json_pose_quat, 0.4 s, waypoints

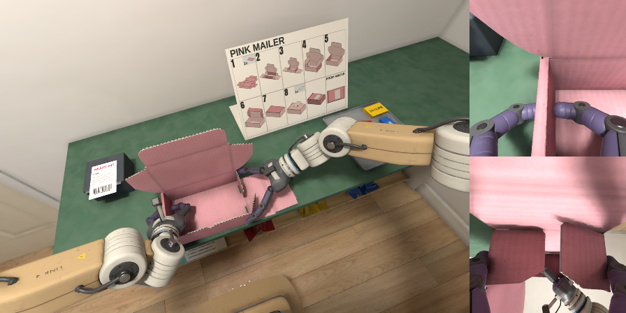R 426 -107 40, 2 83 -56, -100 3 0, 126, tips 0 -78 144, 0 76 145. L 469 107 20, 75 6 -66, 4 -100 -4, 9, tips 0 15 129, 0 -11 131. Base. Camera 179 -48 610, 55 -12 -83, -31 -95 -7
{"right": {"position": [0.426, -0.107, 0.040], "rotation": [0.336, -0.618, 0.632, 0.325], "gripper": 0.126, "thumb": [0.000, -0.078, 0.144], "index": [0.000, 0.076, 0.145]}, "left": {"position": [0.469, 0.107, 0.020], "rotation": [0.027, -0.911, -0.010, -0.411], "gripper": 0.009, "thumb": [0.000, 0.015, 0.129], "index": [0.000, -0.011, 0.131]}, "base": [0.000, 0.000, 0.000]}

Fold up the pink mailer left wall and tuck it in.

{"right": {"position": [0.425, -0.105, 0.040], "rotation": [0.335, -0.618, 0.632, 0.326], "gripper": 0.122, "thumb": [0.000, -0.066, 0.149], "index": [0.000, 0.059, 0.151]}, "left": {"position": [0.468, 0.107, 0.004], "rotation": [0.027, -0.908, -0.009, -0.417], "gripper": 0.000, "thumb": [0.000, 0.013, 0.128], "index": [0.000, -0.004, 0.128]}}
